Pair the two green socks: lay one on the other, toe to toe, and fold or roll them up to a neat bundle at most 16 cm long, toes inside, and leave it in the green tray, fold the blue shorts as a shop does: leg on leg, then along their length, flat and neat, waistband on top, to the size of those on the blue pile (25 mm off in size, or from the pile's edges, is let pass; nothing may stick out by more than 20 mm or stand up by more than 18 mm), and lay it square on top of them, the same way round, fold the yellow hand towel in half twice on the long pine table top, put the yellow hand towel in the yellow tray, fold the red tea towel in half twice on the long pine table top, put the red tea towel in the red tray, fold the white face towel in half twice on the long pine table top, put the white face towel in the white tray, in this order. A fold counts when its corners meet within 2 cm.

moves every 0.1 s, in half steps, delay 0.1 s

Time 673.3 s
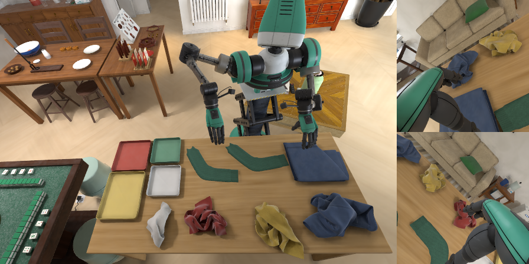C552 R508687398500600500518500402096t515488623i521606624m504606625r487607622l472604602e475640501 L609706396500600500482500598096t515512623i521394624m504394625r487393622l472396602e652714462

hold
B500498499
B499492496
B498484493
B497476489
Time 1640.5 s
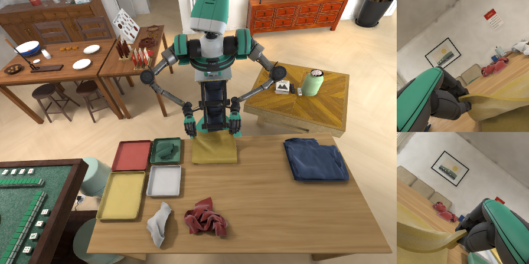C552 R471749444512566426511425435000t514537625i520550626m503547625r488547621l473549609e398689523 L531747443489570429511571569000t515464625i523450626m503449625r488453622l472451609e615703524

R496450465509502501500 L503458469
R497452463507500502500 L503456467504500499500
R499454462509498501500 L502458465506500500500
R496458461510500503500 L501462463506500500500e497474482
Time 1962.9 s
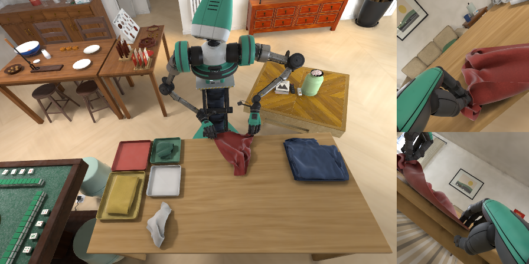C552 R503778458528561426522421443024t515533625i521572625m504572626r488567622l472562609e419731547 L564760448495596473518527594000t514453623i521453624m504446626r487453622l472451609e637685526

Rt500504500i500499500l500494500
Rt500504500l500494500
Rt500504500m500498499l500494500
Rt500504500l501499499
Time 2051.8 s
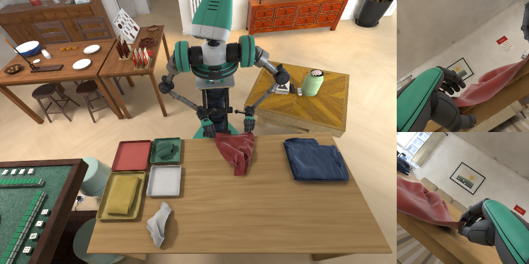C552 R502770455525567430522425437000t514553622i521565625m504565625r488563621l473565609e418730550 L561776464480544412509590543056t515489624i521418625m504417625r487417622l472415609e624712530

hold
L500500500
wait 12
L499500498
hold
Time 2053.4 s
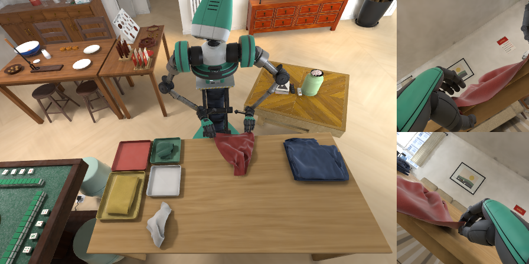C552 R502770455525567430522425437000t514553622i521565625m504565625r488563621l473565609e418730550 L561776464480543412509590542056t515489624i521418625m504417625r487417622l472415609e624713530

hold
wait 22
L499500498
hold
hold
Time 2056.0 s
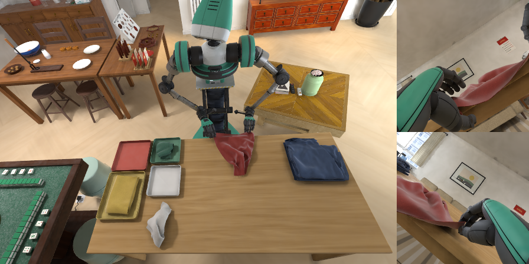C552 R502770455525567430522425437000t514553622i521565625m504565625r488563621l473565609e418730550 L560776464480543412509590542056t515489624i521418625m504417625r487417622l472415609e624713530

hold
hold
hold
L500498500
hold
hold
L500500500
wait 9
L499500498
hold
hold
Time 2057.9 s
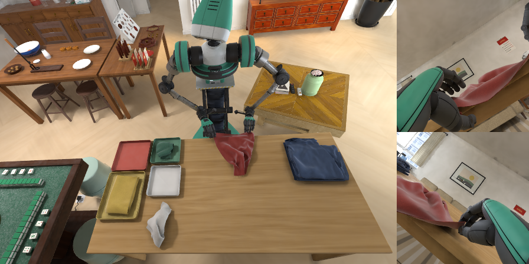C552 R502770455525567430522425437000t514553622i521565625m504565625r488563621l473565609e418730550 L560776463480543412509590542056t515489624i521418625m504417625r487417622l472415609e624713530

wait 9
L500498500
hold
hold
hold
hold
hold
L499500498
hold
hold
hold
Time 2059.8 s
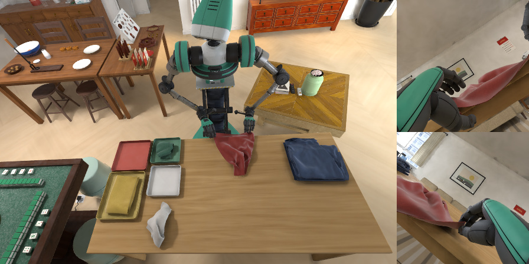C552 R502770455525567430522425437000t514553622i521565625m504565625r488563621l473565609e418730550 L560776463480543412509590542056t515489624i521418625m504417625r487417622l472415609e624713530

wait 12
L501500497
hold
hold
hold
hold
hold
hold
hold
L498498501497500499500
hold
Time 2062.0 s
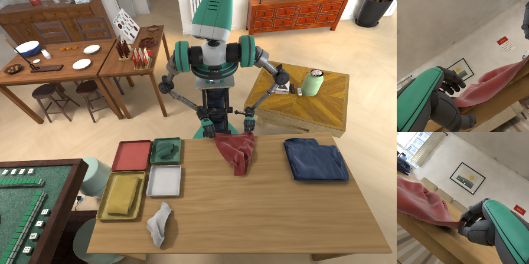C552 R502770455525567430522425437000t514553622i521565625m504565625r488563621l473565609e418730550 L560776463480543412509590542056t515489624i521418625m504417625r487417622l472415609e624713530

L500500500500500500500
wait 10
L499500498
hold
hold
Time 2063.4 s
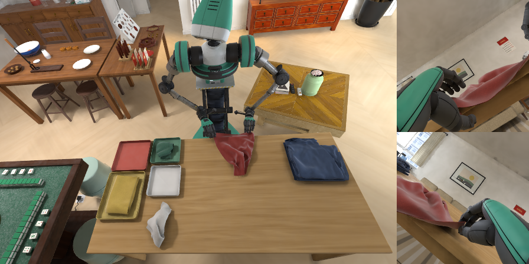C552 R502770455525567430522425437000t514553622i521565625m504565625r488563621l473565609e418730550 L560776463480543412509590542056t515489624i521418625m504417625r487417622l472415609e623713530

hold
hold
hold
hold
hold
hold
hold
hold
hold
hold
hold
L499500498
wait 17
L499498498
hold
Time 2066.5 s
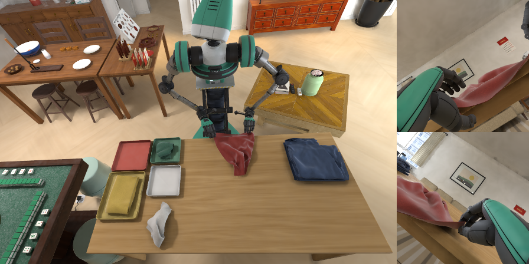C552 R502770455525567430522425437000t514553622i521565625m504565625r488563621l473565609e418730550 L560776462480543412509590542056t515489624i521418625m504417625r487417622l472415609e623713529

hold
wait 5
L499500498e497500493
hold
hold
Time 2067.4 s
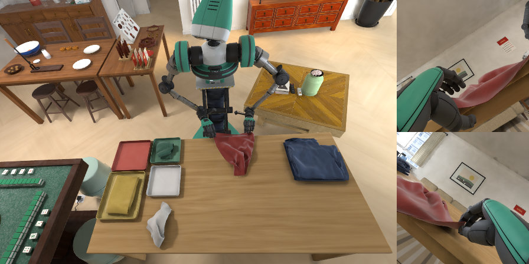C552 R502770455525567430522425437000t514553622i521565625m504565625r488563621l473565609e418730550 L560776462480543412509590542056t515489624i521418625m504417625r487417622l472415609e623713529

L501500502
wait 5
L499500498
hold
hold
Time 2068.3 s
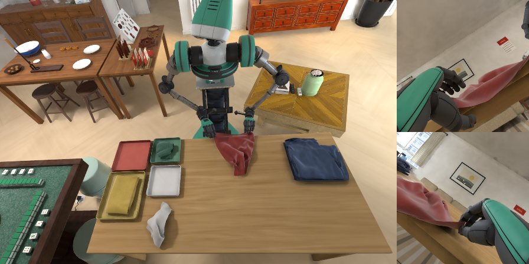C552 R502770455525567430522425437000t514553622i521565625m504565625r488563621l473565609e418730550 L560776462480543412509590542056t515489624i521418625m504417625r487417622l472415609e623713528

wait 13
L501500497
L501500497498500501500
hold
hold
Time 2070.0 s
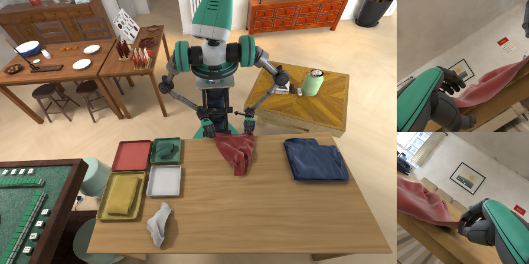C552 R502770455525567430522425437000t514553622i521565625m504565625r488563621l473565609e418730550 L560776461480542411509591541056t515489624i521418625m504417625r487417622l472415609e623713528

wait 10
L499498498
hold
hold
L500500500
hold
hold
hold
hold
hold
hold
hold
hold
L499498498
hold
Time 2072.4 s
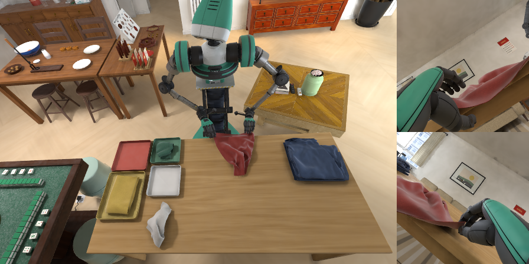C552 R502770455525567430522425437000t514553622i521565625m504565625r488563621l473565609e418730550 L560776461480542411509591541056t515489624i521418625m504417625r487417622l472415609e623713528

hold
L500500500
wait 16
L502500499
hold
L499500498
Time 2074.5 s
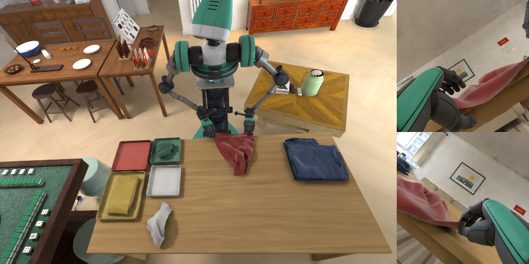C552 R502770455525567430522425437000t514553622i521565625m504565625r488563621l473565609e418730550 L560776461480542411509591541056t515489624i521418625m504417625r487417622l472415609e623713528

hold
hold
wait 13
L499498498
hold
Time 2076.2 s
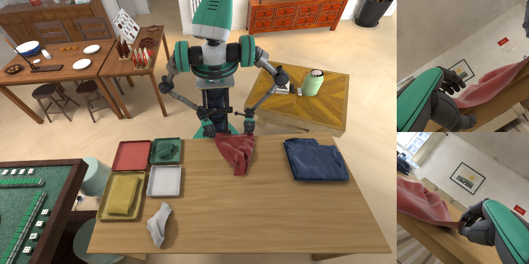C552 R502770455525567430522425437000t514553622i521565625m504565625r488563621l473565609e418730550 L560776460480542411509591541056t515489624i521418625m504417625r487417622l472415609e623714528

hold
hold
L500500500
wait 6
L501500497
hold
hold
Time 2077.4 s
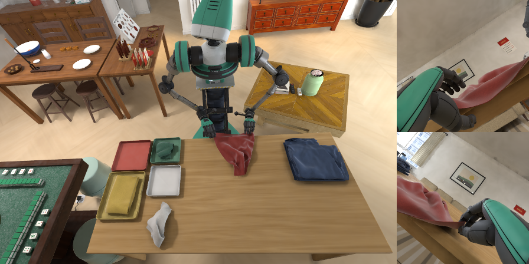C552 R502770455525567430522425437000t514553622i521565625m504565625r488563621l473565609e418730550 L560776460480542411509591541056t515489624i521418625m504417625r487417622l472415609e623714528

hold
hold
hold
hold
hold
hold
hold
hold
hold
hold
L499498498
hold
hold
hold
hold
L500500500
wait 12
L499500498
hold
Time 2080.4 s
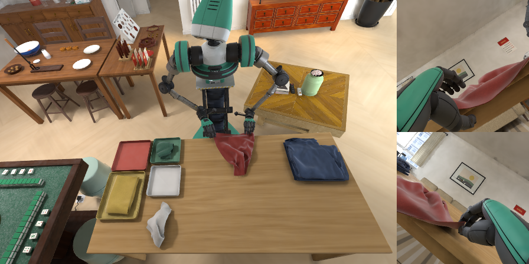C552 R502770455525567430522425437000t514553622i521565625m504565625r488563621l473565609e418730550 L560776460480542411509591541056t515489624i521418625m504417625r487417622l472415609e623714528

hold
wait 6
L499500498
hold
hold
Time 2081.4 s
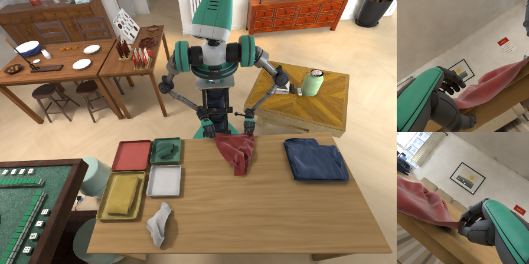C552 R502770455525567430522425437000t514553622i521565625m504565625r488563621l473565609e418730550 L560776459480542411509591541056t515489624i521418625m504417625r487417622l472415609e622714528

hold
hold
hold
hold
hold
hold
hold
hold
hold
hold
hold
L501498497
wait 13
L499500498
hold
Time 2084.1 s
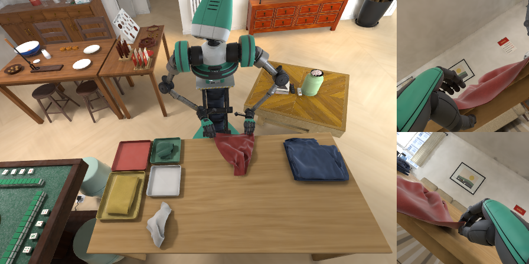C552 R502770455525567430522425437000t514553622i521565625m504565625r488563621l473565609e418730550 L560776459480542411509591541056t515489624i521418625m504417625r487417622l472415609e623714528

hold
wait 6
L500500500498500501500
hold
hold
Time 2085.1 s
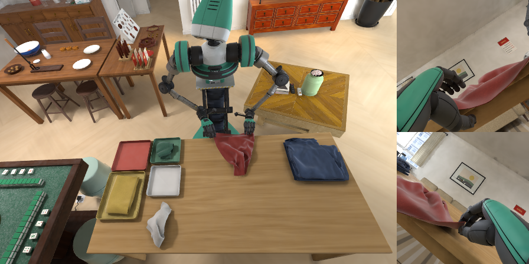C552 R502770455525567430522425437000t514553622i521565625m504565625r488563621l473565609e418730550 L560776458480541411509591540056t515489624i521418625m504417625r487417622l472415609e622714527

hold
hold
L499498498
hold
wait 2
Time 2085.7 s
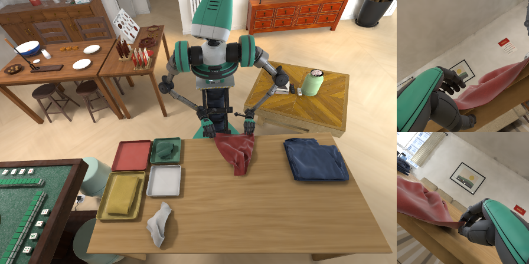C552 R502770455525567430522425437000t514553622i521565625m504565625r488563621l473565609e418730550 L560776458480541411509591540056t515489624i521418625m504417625r487417622l472415609e622714527

hold
hold
hold
hold
hold
hold
hold
hold
hold
L500500500
hold
L499500498
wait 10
L502500499
hold
hold
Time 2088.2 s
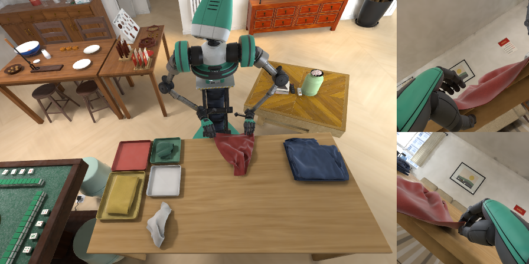C552 R502770455525567430522425437000t514553622i521565625m504565625r488563621l473565609e418730550 L560776458480541411509591540056t515489624i521418625m504417625r487417622l472415609e622714527

hold
L500498500
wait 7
L499500498
hold
hold
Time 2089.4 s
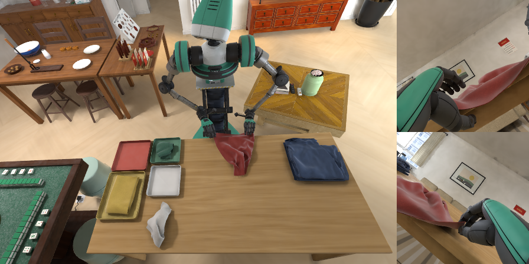C552 R502770455525567430522425437000t514553622i521565625m504565625r488563621l473565609e418730550 L560776458480541411509591540056t515489624i521418625m504417625r487417622l472415609e622714527

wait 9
L499500498
hold
hold
hold
hold
L500498500
hold
hold
hold
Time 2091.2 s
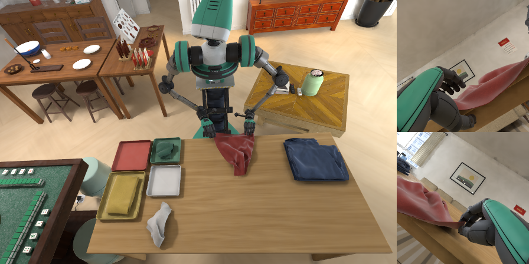C552 R502770455525567430522425437000t514553622i521565625m504565625r488563621l473565609e418730550 L560776457480541411509591540056t515489624i521418625m504417625r487417622l472415609e622714527

hold
L500500500
hold
hold
hold
L499500498
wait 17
L499500498
hold
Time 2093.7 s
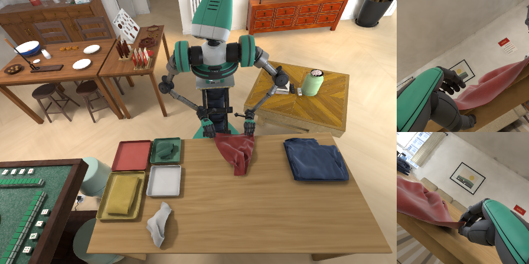C552 R502770455525567430522425437000t514553622i521565625m504565625r488563621l473565609e418730550 L560776457480541411509591540056t515489624i521418625m504417625r487417622l472415609e622714527

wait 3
L500498500
hold
hold
L502500499
hold
hold
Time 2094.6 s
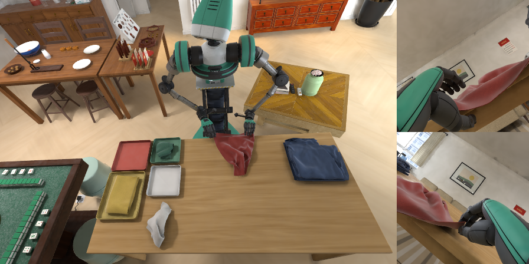C552 R502770455525567430522425437000t514553622i521565625m504565625r488563621l473565609e418730550 L560776457480541411509591540056t515489624i521418625m504417625r487417622l472415609e622714527

hold
hold
hold
hold
hold
hold
hold
L499500498
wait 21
L499498498
hold
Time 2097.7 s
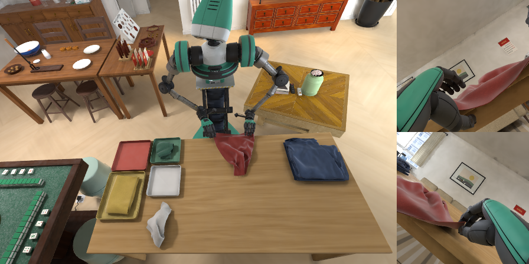C552 R502770455525567430522425437000t514553622i521565625m504565625r488563621l473565609e418730550 L560776456480541411509591540056t515489624i521418625m504417625r487417622l472415609e622714527

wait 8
L500500500
hold
hold
hold
hold
hold
L499500498
hold
hold
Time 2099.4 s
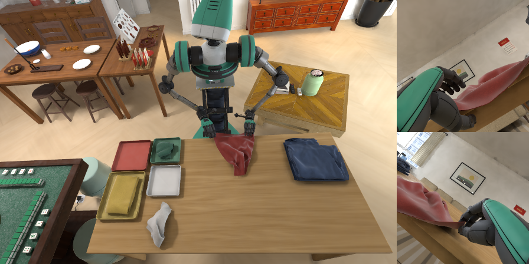C552 R502770455525567430522425437000t514553622i521565625m504565625r488563621l473565609e418730550 L560776456480541411509591540056t515489624i521418625m504417625r487417622l472415609e622714527

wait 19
L501498497
hold
hold
hold
hold
hold
hold
hold
hold
hold
hold
hold
hold
hold
hold
hold
hold
hold
L499500498
hold
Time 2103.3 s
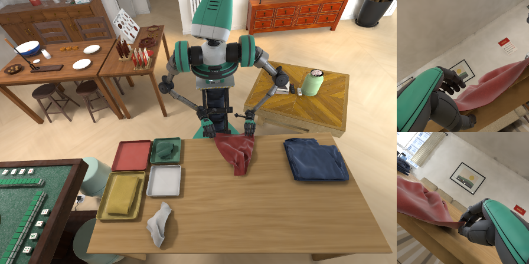C552 R502770455525567430522425437000t514553622i521565625m504565625r488563621l473565609e418730550 L560776455480541411509591540056t515489624i521418625m504417625r487417622l472415609e622714526

hold
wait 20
L499500498
hold
hold
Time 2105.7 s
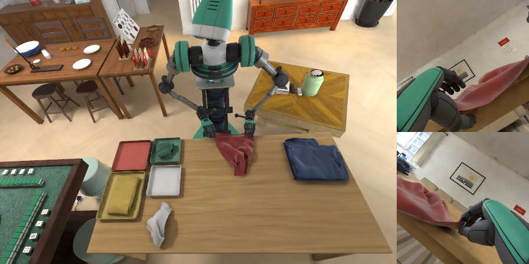C552 R502770455525567430522425437000t514553622i521565625m504565625r488563621l473565609e418730550 L560776455480541411509591540056t515489624i521418625m504417625r487417622l472415609e622714526

hold
hold
hold
hold
hold
hold
hold
hold
hold
L502498499
hold
hold
hold
L500500500
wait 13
L499500498
hold
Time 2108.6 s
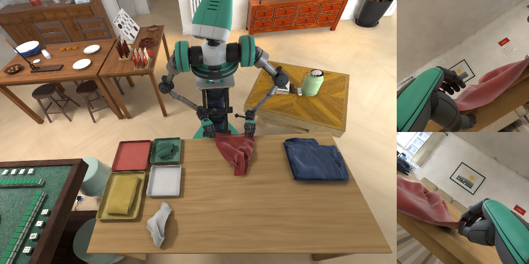C552 R502770455525567430522425437000t514553622i521565625m504565625r488563621l473565609e418730550 L560776455480541411509591540056t515489624i521418625m504417625r487417622l472415609e622714526

L499500498498500501500
hold
hold
hold
